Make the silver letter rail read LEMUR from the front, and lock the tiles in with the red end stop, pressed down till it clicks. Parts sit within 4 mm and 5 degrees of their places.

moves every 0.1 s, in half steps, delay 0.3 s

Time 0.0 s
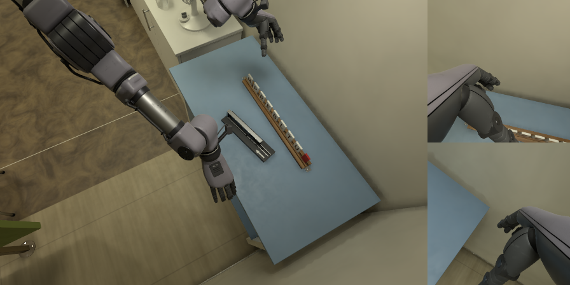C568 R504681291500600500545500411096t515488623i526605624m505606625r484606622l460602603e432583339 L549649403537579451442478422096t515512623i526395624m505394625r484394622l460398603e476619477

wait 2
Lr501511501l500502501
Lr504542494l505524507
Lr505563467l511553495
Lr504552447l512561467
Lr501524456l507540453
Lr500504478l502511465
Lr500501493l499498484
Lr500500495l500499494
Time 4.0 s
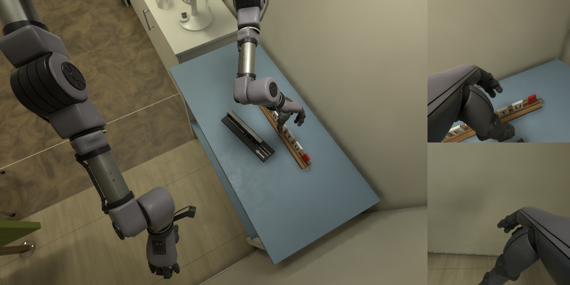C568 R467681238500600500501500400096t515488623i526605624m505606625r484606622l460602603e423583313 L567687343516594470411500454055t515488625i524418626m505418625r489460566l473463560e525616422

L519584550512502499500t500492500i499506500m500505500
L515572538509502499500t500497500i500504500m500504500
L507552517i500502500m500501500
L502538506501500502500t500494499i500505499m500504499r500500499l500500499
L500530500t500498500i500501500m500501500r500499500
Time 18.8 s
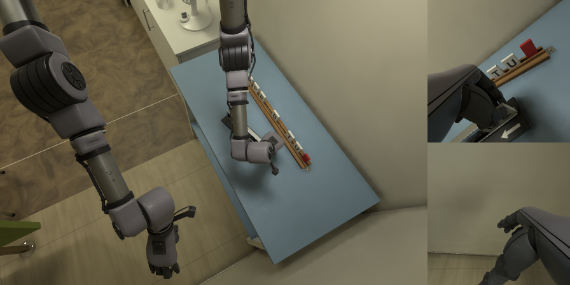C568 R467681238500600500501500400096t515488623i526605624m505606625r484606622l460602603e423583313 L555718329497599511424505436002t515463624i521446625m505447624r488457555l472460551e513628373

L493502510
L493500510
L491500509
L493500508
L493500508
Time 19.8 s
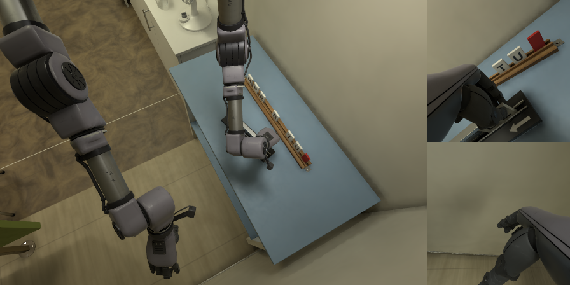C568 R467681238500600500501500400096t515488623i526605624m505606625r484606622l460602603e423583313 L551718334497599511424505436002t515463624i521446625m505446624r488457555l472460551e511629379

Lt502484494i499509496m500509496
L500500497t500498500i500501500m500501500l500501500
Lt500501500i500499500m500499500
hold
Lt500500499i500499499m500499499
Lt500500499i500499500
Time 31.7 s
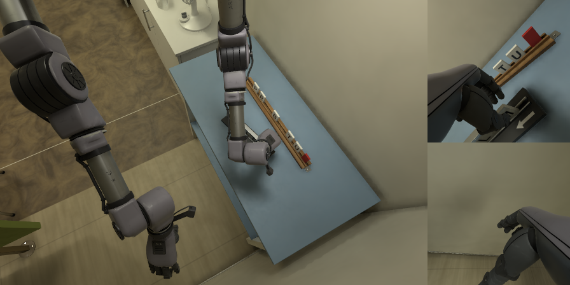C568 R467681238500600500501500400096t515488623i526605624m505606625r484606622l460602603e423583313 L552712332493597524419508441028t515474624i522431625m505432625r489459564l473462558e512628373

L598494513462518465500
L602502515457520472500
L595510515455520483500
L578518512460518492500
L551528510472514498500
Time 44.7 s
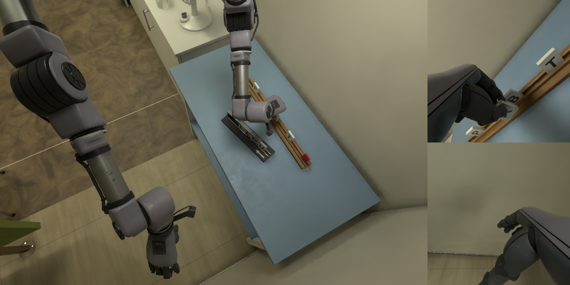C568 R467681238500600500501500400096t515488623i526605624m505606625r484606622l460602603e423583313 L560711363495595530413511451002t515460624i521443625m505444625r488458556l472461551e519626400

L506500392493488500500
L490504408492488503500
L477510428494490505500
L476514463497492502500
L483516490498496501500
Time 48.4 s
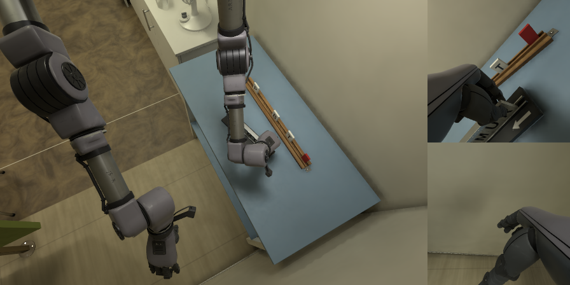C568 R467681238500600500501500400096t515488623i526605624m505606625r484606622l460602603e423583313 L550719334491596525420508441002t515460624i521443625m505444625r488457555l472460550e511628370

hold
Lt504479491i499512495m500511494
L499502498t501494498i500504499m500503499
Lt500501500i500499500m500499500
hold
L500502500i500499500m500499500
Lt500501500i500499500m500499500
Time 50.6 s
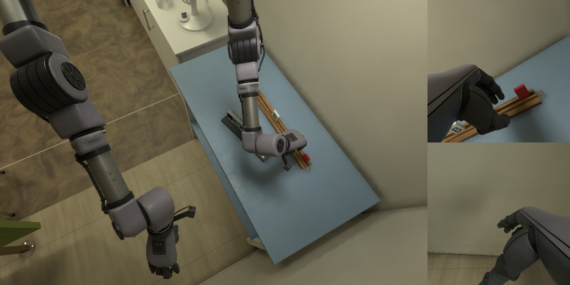C568 R467681238500600500501500400096t515488623i526605624m505606625r484606622l460602603e423583313 L581708324522597494415516450027t515474624i522432625m505432625r489460566l473462559e525626382

L518532497488504501500
L503530498
L500526500
L498520501
L498516501
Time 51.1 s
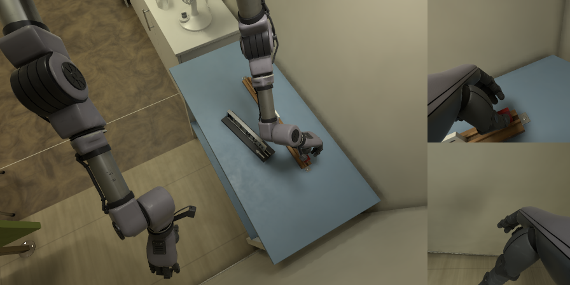C568 R467681238500600500501500400096t515488623i526605624m505606625r484606622l460602603e423583313 L594715321522594473411508455027t515474624i522432625m505432625r489460566l473462559e530625380

hold
L500502500
L500500500
hold
Lt500498500i500501500m500502500
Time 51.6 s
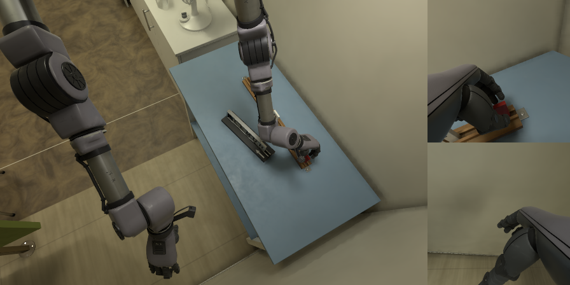C568 R467681238500600500501500400096t515488623i526605624m505606625r484606622l460602603e423583313 L594719321522594473411508455027t515474624i522432625m505432625r489460566l473462559e529625377

Lt500495500i500504500m500505500
Lt500495500
Lt500495500i500504500m500505500
Lt500496500i500504500m500505500
Lt500496500i500504500m500505500
Lt500496500i500505500m500505500
Lt500495500i500505500m500505500
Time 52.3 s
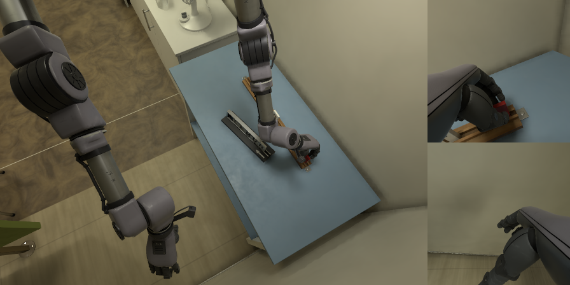C568 R467681238500600500501500400096t515488623i526605624m505606625r484606622l460602603e423583313 L594719321522594473411508455017t515469624i522437625m505438625r489460566l473462559e529625377

Lt500495500i500505500m500505500
Lt500495500i500505500m500506500
Lt500499499i500502500m500501499
L500494500t502487495i500505497m500506496r500500499l500500499
L500486500t503475489i499510495m500511493r500500497l500500498
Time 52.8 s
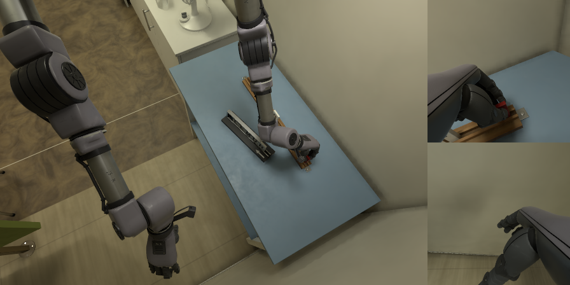C568 R467681238500600500501500400096t515488623i526605624m505606625r484606622l460602603e423583313 L594718321522594473411508455005t515464625i521443626m505444626r489460566l473462559e529625377

L500478500t504467484i499515493m500515491l500500497
L500476500t504469485m500515492r500500497
L502474499r500500497l500500498
L500474500l500500498
L496478501r500500497l500500498
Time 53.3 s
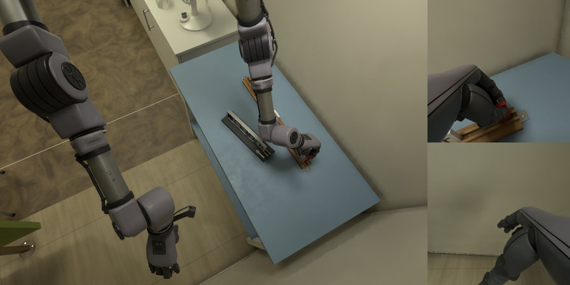C568 R467681238500600500501500400096t515488623i526605624m505606625r484606622l460602603e423583313 L594715321522594473411508455002t515462624i521444625m505445625r489460563l473462557e530625381

L484484502500498500500
L449486505500490500500r500499497l500499498
L413486509502482499500
L388494512500478500500
L380500515500476500500r500499498l500499498
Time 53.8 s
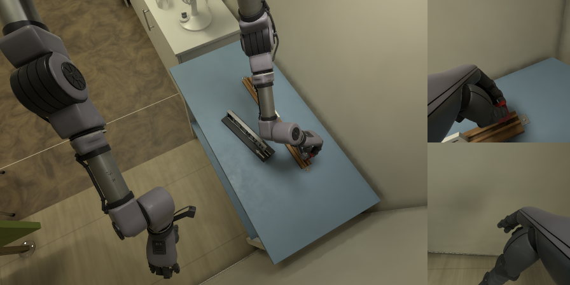C568 R467681238500600500501500400096t515488623i526605624m505606625r484606622l460602603e423583313 L591709322523594473412508454002t515461624i521444625m505445625r489460559l473462554e528625387

L390508516500478500500
L405516515498482501500
L438522513498488501500r500499499l500499499
L468522511
L489512505
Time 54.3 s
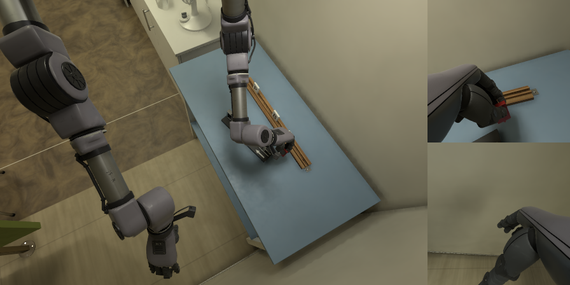C568 R466681238500600500501500400096t515488623i526605624m505606625r484606622l460602603e423583313 L560709326528594478423508436002t515461624i521444625m505445625r488458556l472461551e510629389

L497504502
hold
hold
hold
L501502502502506499500
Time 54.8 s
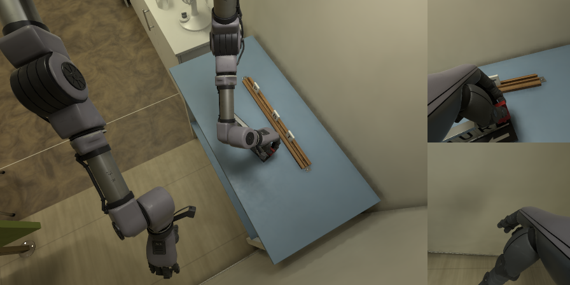C568 R467681238500600500501500400096t515488623i526605624m505606625r484606622l460602603e423583313 L556712327528594479425507434002t515461624i521444625m505445625r488457555l472460551e507629389

L500506503505510496500
L498508504503508498500
L497508502
L496508505
L495506506
L493504508
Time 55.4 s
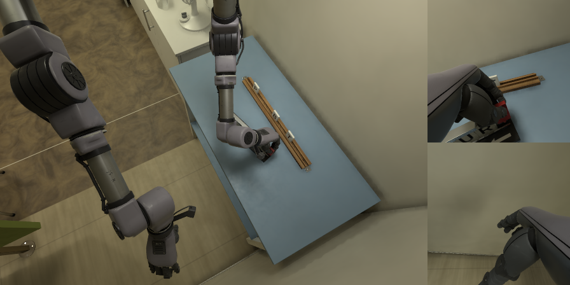C568 R467681238500600500501500400096t515488623i526605624m505606625r484606622l460602603e423583313 L555714328528594479422510439002t515461624i521444625m505445625r488457555l472460551e506629389

L491502509
L491500509
L493500508
L494500509
L491500509
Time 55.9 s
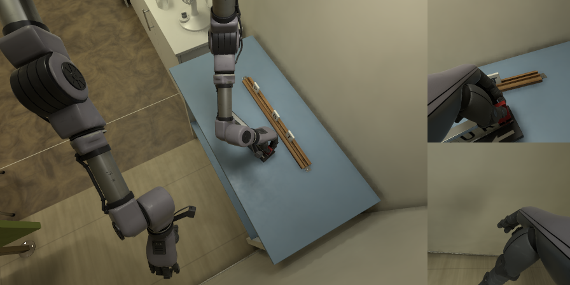C568 R467681238500600500501500400096t515488623i526605624m505606625r484606622l460602603e423583313 L554714330528594479422509438002t515461624i521444625m505445625r488457555l472460551e505629391

L491500509
L493500508
L494500509
L493500510
L491500509
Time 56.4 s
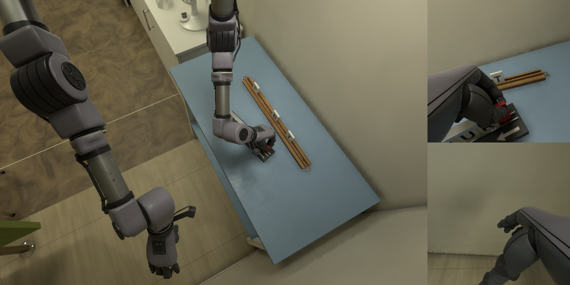C568 R467681238500600500501500400096t515488623i526605624m505606625r484606622l460602603e423583313 L552715332528594479422509438002t515461624i521444625m505445625r488457555l472460551e504629393

L493500508
hold
L500502500
L502506499
L502508499
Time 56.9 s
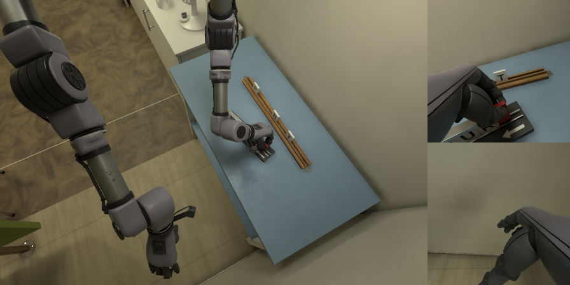C568 R467681238500600500501500400096t515488623i526605624m505606625r484606622l460602603e423583313 L550714334528594479422510439002t515461624i521444625m505445625r488457555l472460551e502628395

L502510499
L500508500
L500508500
L500506500
L500506500
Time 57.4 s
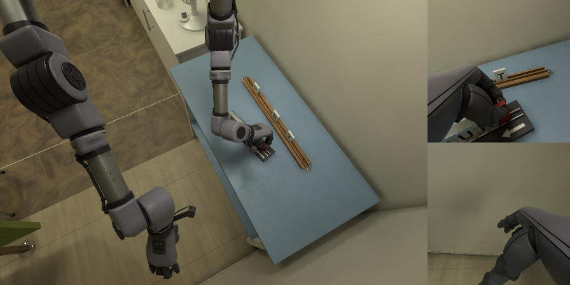C568 R467681238500600500501500400096t515488623i526605624m505606625r484606622l460602603e423583313 L550717334528594479422510438002t515461624i521444625m505445625r488457555l472460551e503628393

L500506500t505471486i499516493
hold
hold
L500502500
L500500500
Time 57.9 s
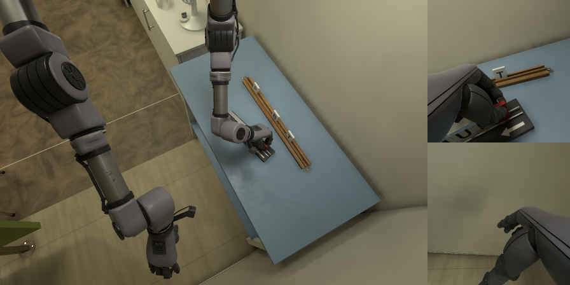C568 R467681238500600500501500400096t515488623i526605624m505606625r484606622l460602603e423583313 L550718334528594479422510439002t515461624i521444625m505445625r488457555l472460551e503629392

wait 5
Lt502485494i499508497m500508496
L502502499t500501500i500501500m500501500
Li500499500m500499500
hold
Lt500500499i500499500m500499500
Li500499500m500499500
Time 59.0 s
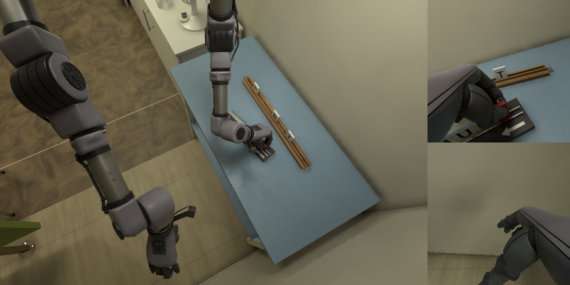C568 R467681238500600500501500400096t515488623i526605624m505606625r484606622l460602603e423583313 L550718334528594479422510439006t515464624i521443625m505444625r488457555l472460551e503629392

Lt500504500i500495500m500495500r500500501
Lt500509501i501490500m500490500r500502505l500501504
Lt500512501i501488500m500488500r500501505l501503505
L500496497t500512500i501488500m500488500r500501505l501502506
L502486496t500508500i501493500r500501506l500501505
L504476495i500497500
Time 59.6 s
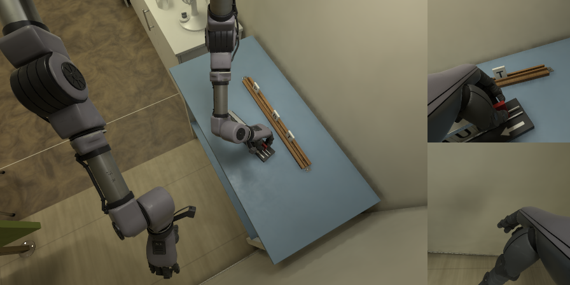C568 R467681238500600500501500400096t515488623i526605624m505606625r484606622l460602603e423583313 L550718334528594479422510439026t515474624i522432625m505433625r488459560l473462555e503629392

L500460497500498497500l500500502
L493442498504496495500l500500501
L478428506505492494500r500500501l500500501
L468422514506488491500
L472440516505490494500
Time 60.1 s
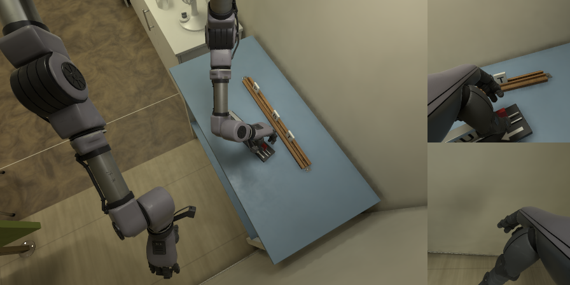C568 R467681238500600500501500400096t515488623i526605624m505606625r484606622l460602603e423583313 L550709333530593480423511437038t515480624i523427625m505427625r489460565l473462559e502628396

L481460511504492495500
L492482506
hold
hold
hold
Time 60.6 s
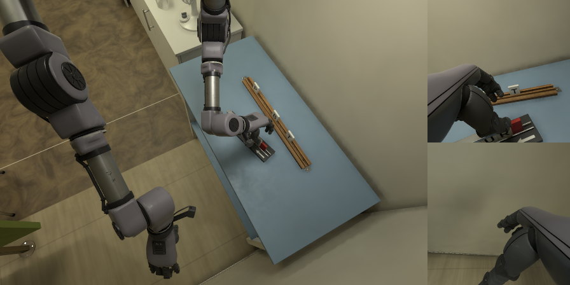C568 R467681238500600500501500400096t515488623i526605624m505606625r484606622l460602603e423583313 L544695336536592486428517432038t515480624i523427625m505427625r489460566l473462559e496627400

hold
hold
hold
hold
hold
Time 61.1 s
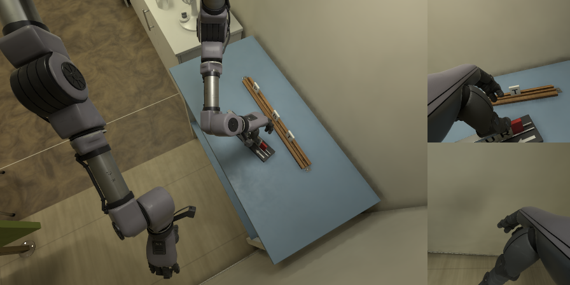C568 R467681238500600500501500400096t515488623i526605624m505606625r484606622l460602603e423583313 L544695336536592486429517432038t515480624i523427625m505427625r489460566l473462559e496627400

hold
hold
hold
hold
hold
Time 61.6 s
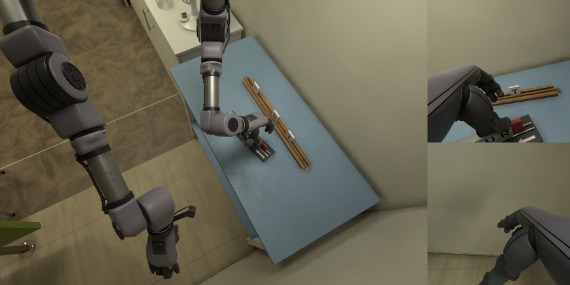C568 R467681238500600500501500400096t515488623i526605624m505606625r484606622l460602603e423583313 L544695336536592486429517432038t515480624i523427625m505427625r489460566l473462559e496627400

done
